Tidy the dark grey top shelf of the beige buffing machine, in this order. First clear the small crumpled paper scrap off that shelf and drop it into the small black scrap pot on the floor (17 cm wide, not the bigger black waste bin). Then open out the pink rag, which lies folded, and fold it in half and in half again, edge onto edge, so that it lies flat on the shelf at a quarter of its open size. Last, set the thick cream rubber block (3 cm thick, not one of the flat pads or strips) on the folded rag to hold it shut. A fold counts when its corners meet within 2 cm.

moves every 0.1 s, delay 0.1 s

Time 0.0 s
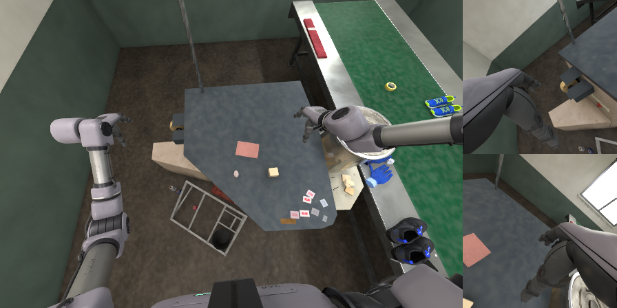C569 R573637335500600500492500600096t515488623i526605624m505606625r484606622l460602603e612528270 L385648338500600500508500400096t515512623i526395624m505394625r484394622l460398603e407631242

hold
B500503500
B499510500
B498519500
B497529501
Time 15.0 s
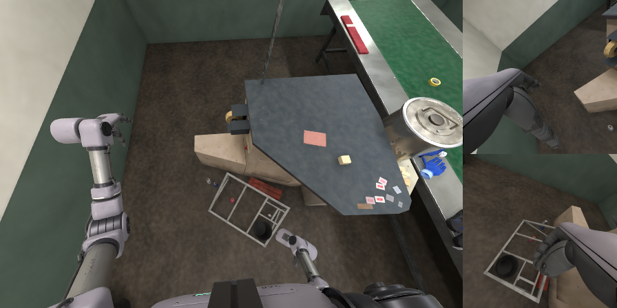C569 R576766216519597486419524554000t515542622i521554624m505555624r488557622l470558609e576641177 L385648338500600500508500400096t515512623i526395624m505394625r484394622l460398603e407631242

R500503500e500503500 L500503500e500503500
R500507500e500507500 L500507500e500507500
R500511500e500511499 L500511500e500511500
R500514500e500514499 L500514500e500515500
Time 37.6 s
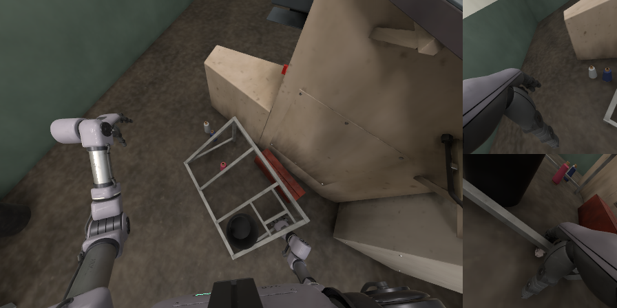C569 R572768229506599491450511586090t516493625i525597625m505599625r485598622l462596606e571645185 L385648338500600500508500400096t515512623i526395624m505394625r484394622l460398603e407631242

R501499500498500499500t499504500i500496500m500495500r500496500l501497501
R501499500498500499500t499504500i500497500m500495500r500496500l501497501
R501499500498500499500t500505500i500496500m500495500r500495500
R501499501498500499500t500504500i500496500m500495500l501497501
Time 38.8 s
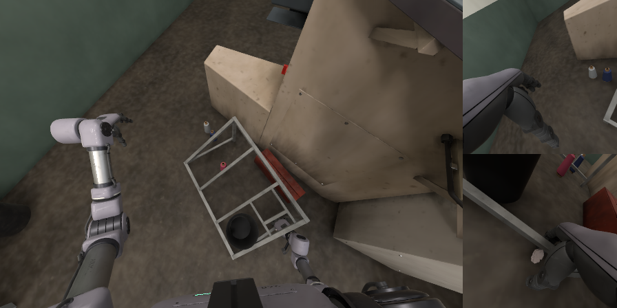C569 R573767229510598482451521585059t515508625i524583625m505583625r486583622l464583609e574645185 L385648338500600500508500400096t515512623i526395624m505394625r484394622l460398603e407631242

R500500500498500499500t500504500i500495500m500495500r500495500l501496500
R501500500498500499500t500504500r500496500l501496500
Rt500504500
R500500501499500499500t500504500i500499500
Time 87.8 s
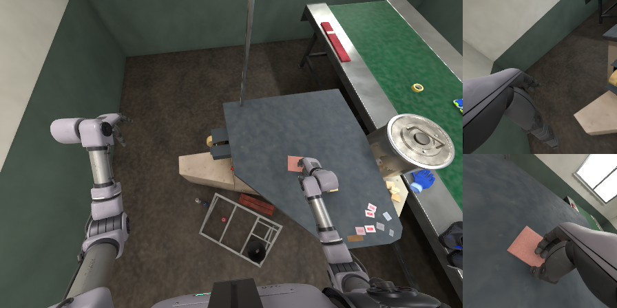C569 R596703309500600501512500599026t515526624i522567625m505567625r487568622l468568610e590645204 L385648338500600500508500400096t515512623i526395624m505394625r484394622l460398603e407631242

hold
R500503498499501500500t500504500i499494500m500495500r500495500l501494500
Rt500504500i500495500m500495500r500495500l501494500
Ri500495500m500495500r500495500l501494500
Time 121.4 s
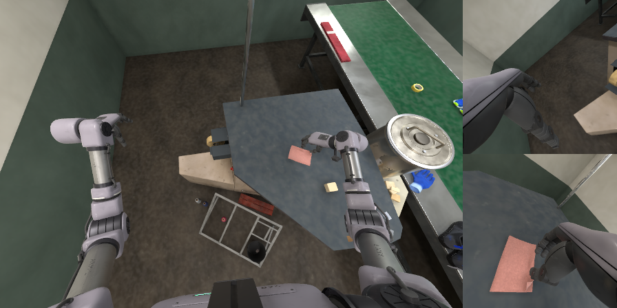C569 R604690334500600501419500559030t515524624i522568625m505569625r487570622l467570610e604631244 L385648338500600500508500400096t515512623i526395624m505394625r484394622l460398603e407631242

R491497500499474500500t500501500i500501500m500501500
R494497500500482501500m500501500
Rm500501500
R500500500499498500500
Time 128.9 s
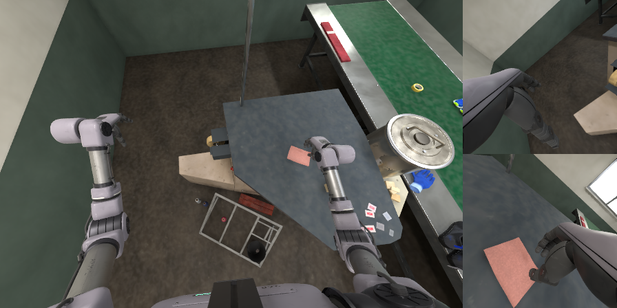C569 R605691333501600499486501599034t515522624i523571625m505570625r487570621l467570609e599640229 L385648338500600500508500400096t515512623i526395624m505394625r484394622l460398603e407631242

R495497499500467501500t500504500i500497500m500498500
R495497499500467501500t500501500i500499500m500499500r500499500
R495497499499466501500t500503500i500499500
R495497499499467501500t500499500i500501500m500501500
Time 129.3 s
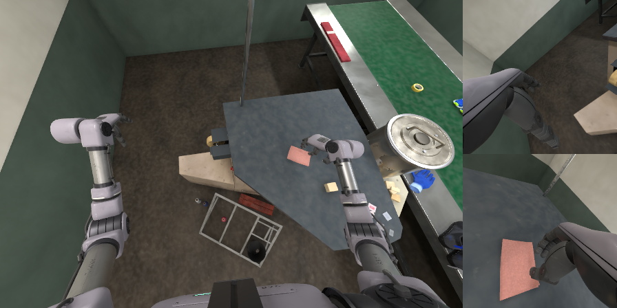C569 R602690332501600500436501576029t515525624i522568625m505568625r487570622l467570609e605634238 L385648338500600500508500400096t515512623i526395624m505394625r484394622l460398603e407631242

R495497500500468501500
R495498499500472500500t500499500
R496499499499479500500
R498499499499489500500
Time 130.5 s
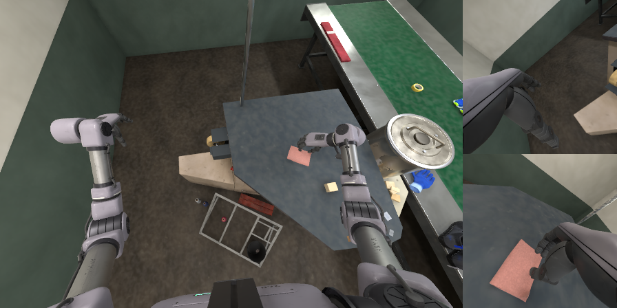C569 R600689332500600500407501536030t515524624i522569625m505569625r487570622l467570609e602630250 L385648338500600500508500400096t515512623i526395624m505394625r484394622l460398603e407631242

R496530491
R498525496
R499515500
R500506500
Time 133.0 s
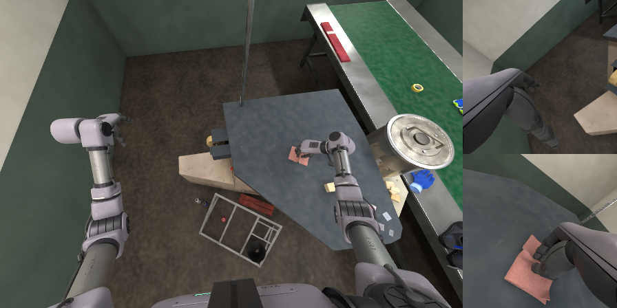C569 R599703329497600501407497536006t515533625i521554626m505554626r489551622l471554610e598632250 L385648338500600500508500400096t515512623i526395624m505394625r484394622l460398603e407631242

Rt500501500i499493498m500494500
Rt500504499i500496499m500499500
Rt501510498i499492498m500499499
R500503499t501515496i499491497m500498498
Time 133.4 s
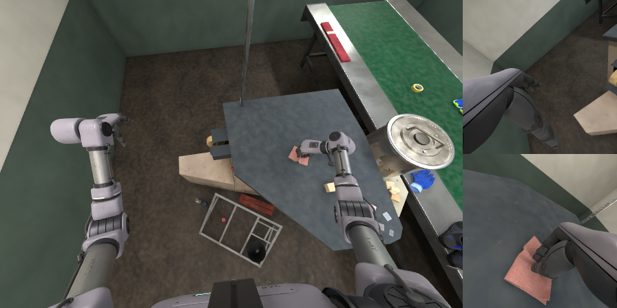C569 R598703329497600501407497536003t515533625i521553626m505549626r489547622l472549610e598632250 L385648338500600500508500400096t515512623i526395624m505394625r484394622l460398603e407631242

Rt501516495i499490496
Rm500496498
hold
hold
R498494499498500494500
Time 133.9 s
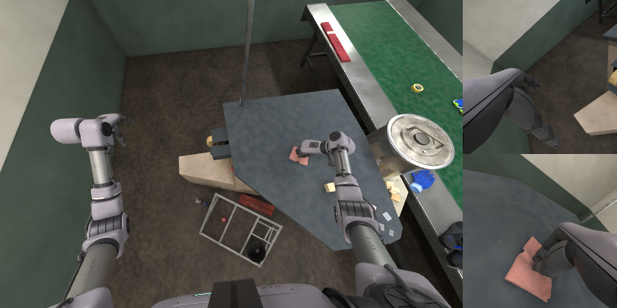C569 R599703329497600501407497536000t515535625i521549625m505549625r489547622l472549610e598632250 L385648338500600500508500400096t515512623i526395624m505394625r484394622l460398603e407631242

R497488499495500488500
R497484500494500486500
R498484501494500485500
R498488501495500485500
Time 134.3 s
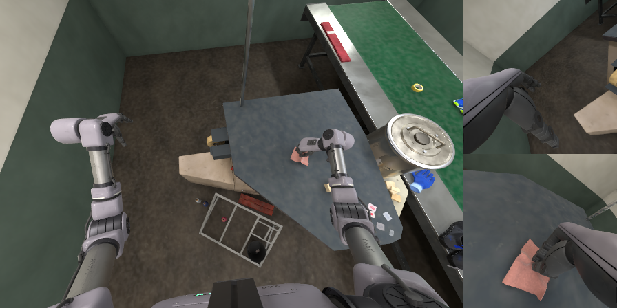C569 R598698328513599494408514536000t515535625i521549625m505549625r489547622l472549610e596634249 L385648338500600500508500400096t515512623i526395624m505394625r484394622l460398603e407631242

R496492501494500485500
R497494501494500484500
R498494501494500484500
R498495501494500485500
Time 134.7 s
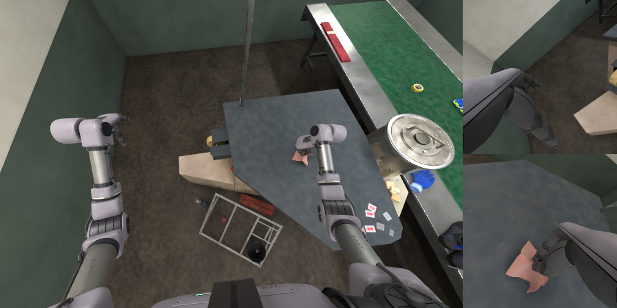C569 R598694329535593486414538534000t514535625i521548625m505549625r489547622l472549610e587637252 L385648338500600500508500400096t515512623i526395624m505394625r484394622l460398603e407631242

R497495501494500485500
R497496501494500484500
R498496501494500484500
R497496501494499485500
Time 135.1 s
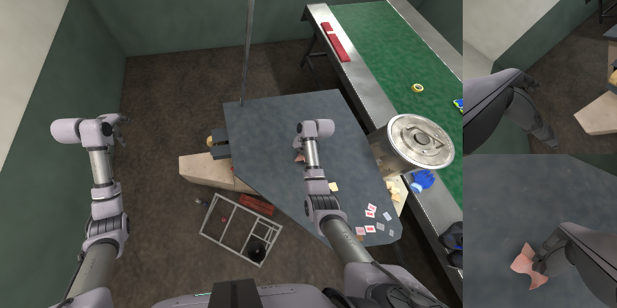C569 R598691329557579477427561530000t514535625i520548625m505549625r489547622l472549610e574637258 L385648338500600500508500400096t515512623i526395624m505394625r484394622l460398603e407631242

R498497501495499488500
R499498500497500493500
hold
hold
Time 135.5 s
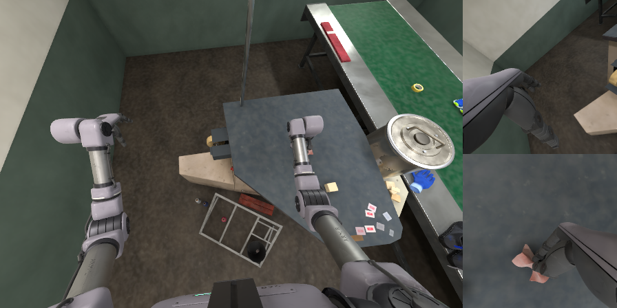C569 R598690329566571474434571526000t514535625i520548625m505548625r489547622l472549610e569637260 L385648338500600500508500400096t515512623i526395624m505394625r484394622l460398603e407631242

hold
hold
hold
hold
R499501500500500499500
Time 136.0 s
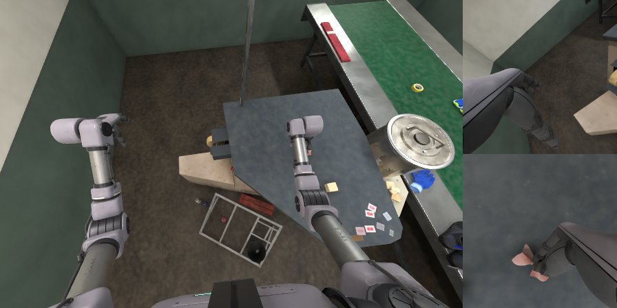C569 R598690329566571474434571526000t514535625i520548625m505548625r489547622l472549610e569637260 L385648338500600500508500400096t515512623i526395624m505394625r484394622l460398603e407631242

R493505503498500495500
R485509507496499491500
R480508509497499492500
R480507508
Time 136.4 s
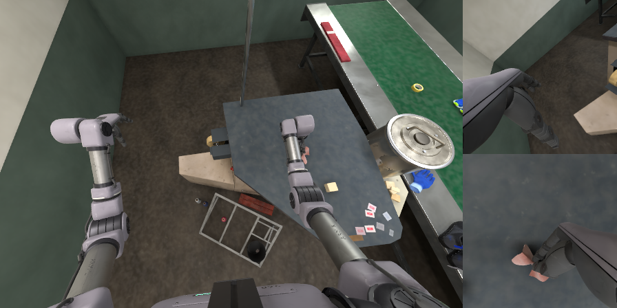C569 R594692330571564472440577523000t514535625i520548625m505548625r489547622l472549610e564635263 L385648338500600500508500400096t515512623i526395624m505394625r484394622l460398603e407631242

R481507507
R483506507501500502500
R489504504
R497501501
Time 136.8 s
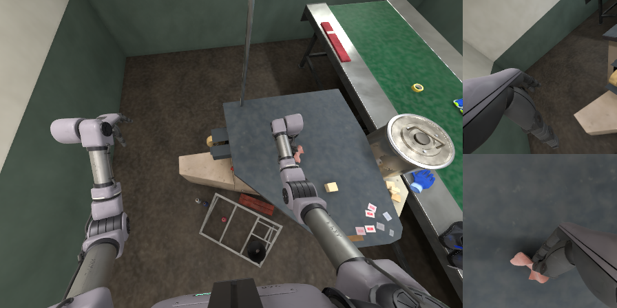C569 R587695333571564472440577523000t514535625i520548625m505548625r489547622l472549610e558633267 L385648338500600500508500400096t515512623i526395624m505394625r484394622l460398603e407631242

hold
hold
hold
hold
R494503503502500505500
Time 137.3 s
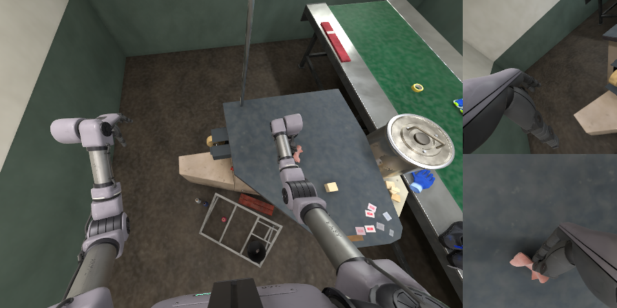C569 R586695333571564472440577523000t514535625i520548625m505548625r489547622l472549610e557633267 L385648338500600500508500400096t515512623i526395624m505394625r484394622l460398603e407631242

R487506506504500509500
R484508506504500511500
R484508506504500511500
R485507506505500511500
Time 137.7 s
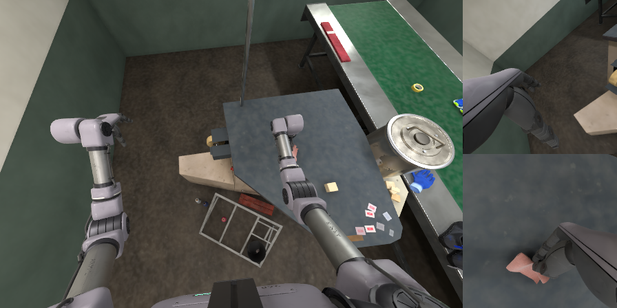C569 R581698336563574475431567527000t514535625i520548625m505548625r489547622l472549610e558633267 L385648338500600500508500400096t515512623i526395624m505394625r484394622l460398603e407631242

R486506505504500511500
R491504503502500507500
hold
hold
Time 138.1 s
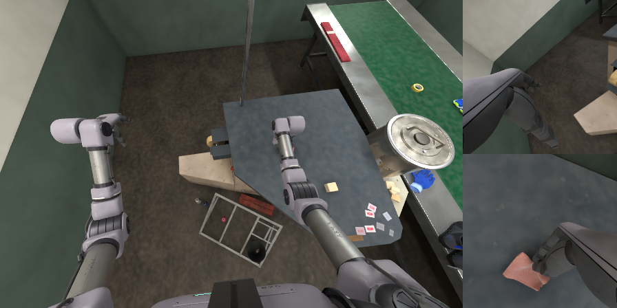C569 R576700338553582479424557530000t514535625i520548625m505548625r489547622l472549610e559633266 L385648338500600500508500400096t515512623i526395624m505394625r484394622l460398603e407631242

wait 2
Rt502511497i500499499m500501499r500503500l499503500
Rt502503499i501508501m500508500r499511501l498508500
Rt501498500i501513501m500512501r499516502l498511500
Rt501497500i501509500m500511501r499511500
Rt501495500i501512500
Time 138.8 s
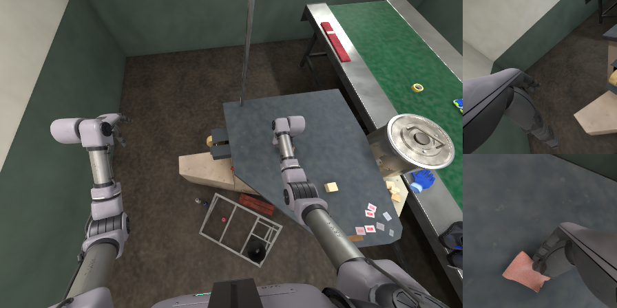C569 R576700338553582479424557530005t515536624i521555626m505557625r488559623l470557609e559633266 L385648338500600500508500400096t515512623i526395624m505394625r484394622l460398603e407631242

Ri501506499l499504500
Rt500499500i500503500
hold
hold
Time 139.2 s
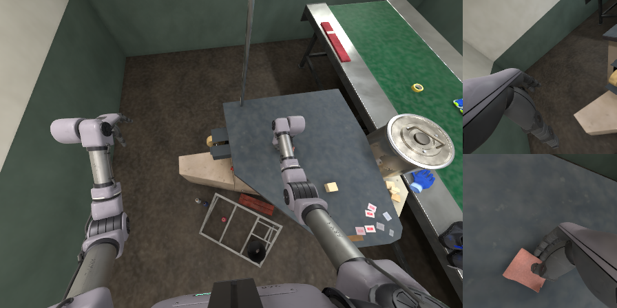C569 R576700338553582479424557530015t515532624i522562625m505562625r488561622l469562609e559633266 L385648338500600500508500400096t515512623i526395624m505394625r484394622l460398603e407631242

hold
R493491502501500503500t500499500i500501500m500501500r500502500l500502500
R488482504503500507500t500495500i500505500m500505500r500505500l499505500
R493475503506500515500t500492500i501508500m500508500r499509500l498508500
R505471498509500524500t500499500i500501500m500501500r500501500l500501500
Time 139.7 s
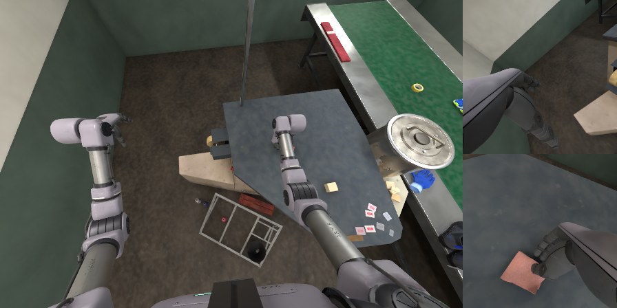C569 R573696339549585481421553531017t515531624i522563625m505563625r488563622l468564609e559634265 L385648338500600500508500400096t515512623i526395624m505394625r484394622l460398603e407631242

R521473486508497525500t500499500i500501500m500501500r500501500l500501500
R532479473506493521500t500497500i500503500m500503500r500503500l499503500
R540488465503490514500t500492500i501508500m500508500r499508500l498508500
R544496461501489508500t500489500i501510500m500511500r499510500l498510500
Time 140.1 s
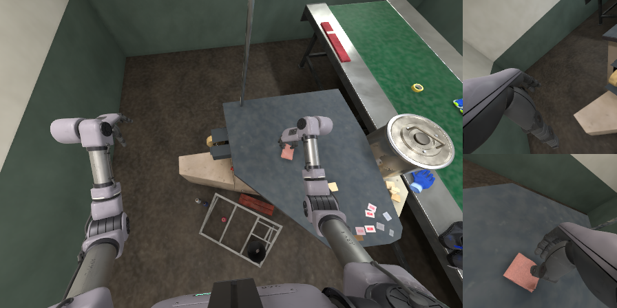C569 R578686334521598494407522531025t515527625i522567625m505567625r487567622l468568610e580638254 L385648338500600500508500400096t515512623i526395624m505394625r484394622l460398603e407631242

R544499461500489506500t500488500i501511500m500511500r499511500l498510500
R546500460499489506500t500488500i501511500m500511500r499511500l498510500
R547500460499489506500t500488500i501511500m500511500r499511500l498511500
R547500460500489505500t500490500i501509500m500509500r499509500l499506500
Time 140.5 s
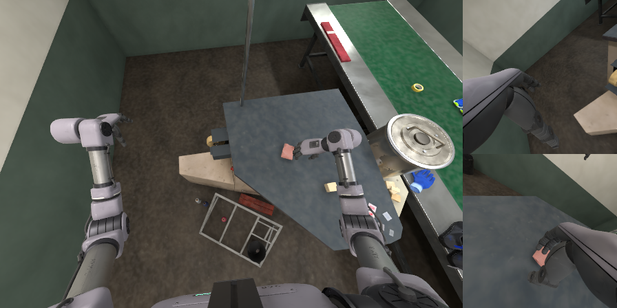C569 R596685317512599497402512515051t515514625i523580625m505580626r486580622l465581610e604633239 L385648338500600500508500400096t515512623i526395624m505394625r484394622l460398603e406631242

R546499461500489505500t500494500
R545499461500489505500l500502500
R543499463500490505500i500501500
R542500464500490504500
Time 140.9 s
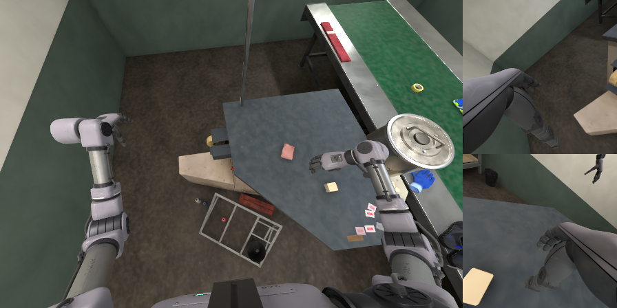C569 R615684300505600499400505498069t515504625i524589625m505589626r485589622l463587610e624620227 L385648338500600500508500400096t515512623i526395624m505394625r484394622l460398603e407631242

R533500472500492503500
R523500479500494503500
R512500489
hold
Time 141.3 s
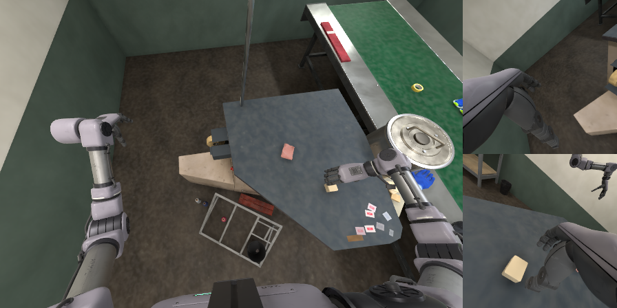C569 R629684288500600501401500486070t515504625i524589626m505589626r485589622l463587610e632609222 L385648338500600500508500400096t515512623i526395624m505394625r484394622l460398603e407631242

hold
hold
R501510495499501499500r500499500l500501500
R502521491t500504500i500498500m500499500
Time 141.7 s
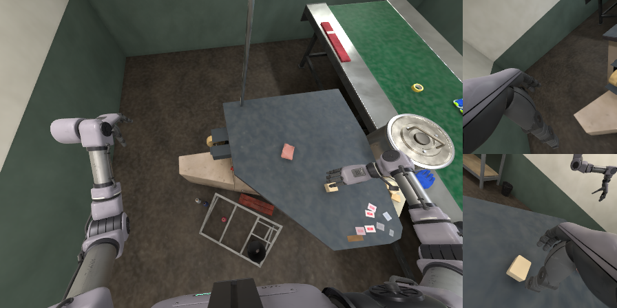C569 R630685287499600500401499485070t515504625i524589626m505589626r485589622l463587610e633608222 L385648338500600500508500400096t515512623i526395624m505394625r484394622l460398603e407631242

R501528491500501499500t501500500i500499500
R501527496500501499500t500503500i500497500m500497500r500497500l500498500
R501525498t500505500i499494500m500494500r501494499l501494500
R500522500t500509500i499491500m500491500r501491499l502492500
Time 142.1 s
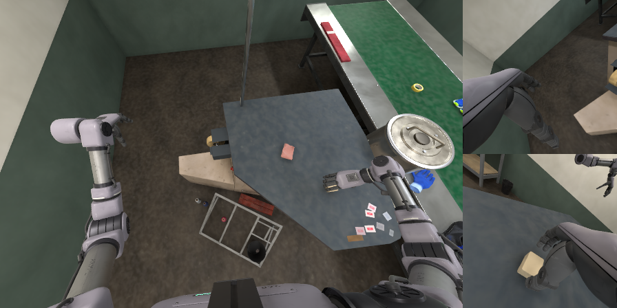C569 R631696284500600499401500487066t515506625i524587626m505587626r486587622l464587610e628615222 L385648338500600500508500400096t515512623i526395624m505394625r484394622l460398603e407631242

R500513500t500511500i499489500m500489500r501490500l502491500
Rt500510500i499489500m500489500r501489500l502490500
Rt500505500i499493500r501490500l502491500
Rt500502499i500498499m500499499r500495500l501495500
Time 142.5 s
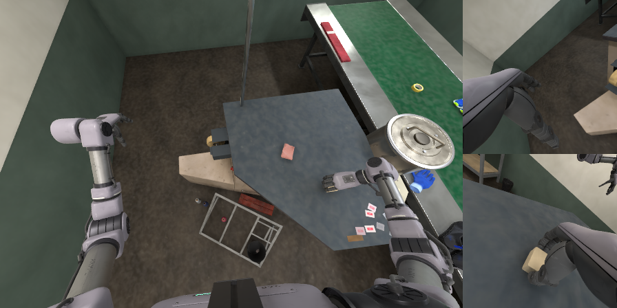C569 R631701283500600499401500487044t515516625i523575626m505575626r487573622l466573610e624620224 L385648338500600500508500400096t515512623i526395624m505394625r484394622l460398603e407631242

Rt501510498i500497499m500499499r500498500
Rt501517497i500494499m500498499
Rm500497499
Rt501517497i499489498m500493498r500497499l500498500
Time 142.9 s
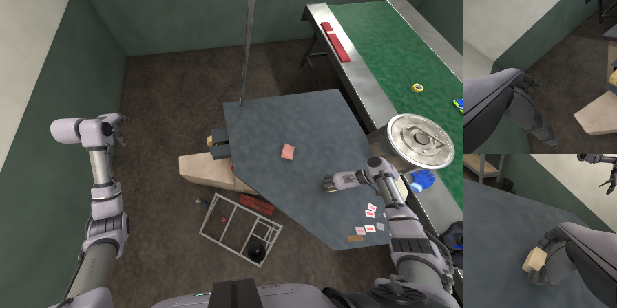C569 R631701283501600499401500487042t515518624i523575625m505576625r487572622l467571610e624620224 L385648338500600500508500400096t515512623i526395624m505394625r484394622l460398603e407631242

Rm500492498l501497500
hold
Rm500493499r500498500
hold
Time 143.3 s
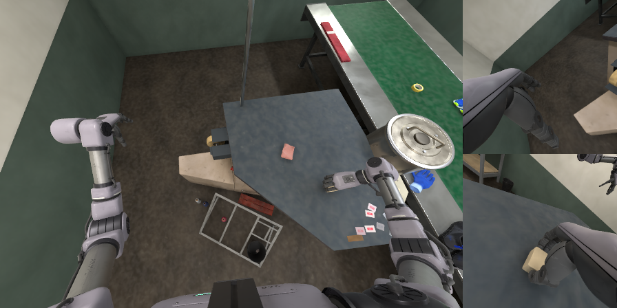C569 R631701283501600499401500487042t515518624i523574625m505575625r487571621l467569610e624620224 L385648338500600500508500400096t515512623i526395624m505394625r484394622l460398603e407631242

R500498500
R501487500
R499475502
R494469508500502500500
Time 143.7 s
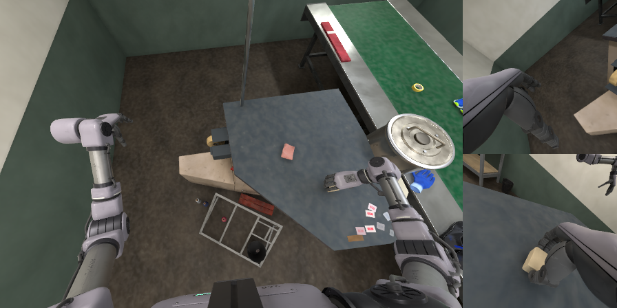C569 R631697284501600499401501487042t515518624i523574625m505575626r487571622l467569610e626618223 L385648338500600500508500400096t515512623i526395624m505394625r484394622l460398603e407631242

R485469517500504501500
R475480527500506501500
R467491536500509500500
R463498540500510500500
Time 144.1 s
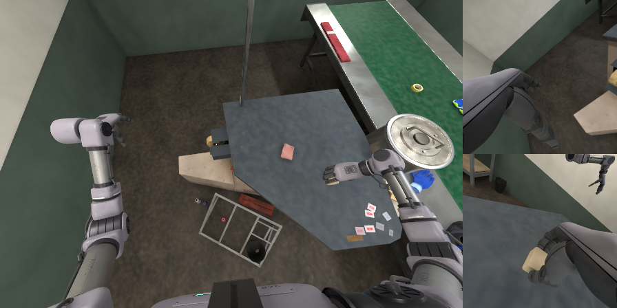C569 R621686295501600499400501496042t515518624i523574625m505575625r487571622l467569610e627616225 L385648338500600500508500400096t515512623i526395624m505394625r484394622l460398603e407631242

R464498540501510500500
R464498540501510500500
R465499539500509500500
R464499540501509501500
